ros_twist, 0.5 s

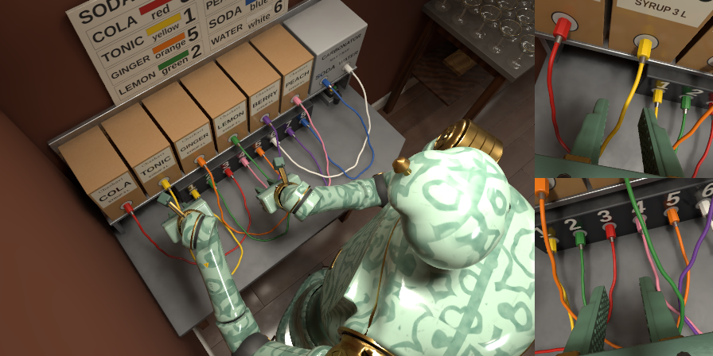R 400 -89 191, 60 -23 -76, -36 -93 -1, 30. L 541 100 226, 61 -22 -76, -35 -94 0, 30. Base. Camera 171 306 1212, 21 -37 -90, -85 -53 2

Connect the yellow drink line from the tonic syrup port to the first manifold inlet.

right_twist: {linear: {x: 0.000, y: 0.000, z: 0.000}, angular: {x: 0.00, y: 0.00, z: 0.00}}
right_gripper: {position: 0.030}
left_twist: {linear: {x: -0.138, y: 0.150, z: -0.013}, angular: {x: -0.01, y: 0.00, z: 0.27}}
left_gripper: {position: 0.030}
cmd_vel: {linear: {x: 0.000, y: 0.000}, angular: {z: 0.000}}
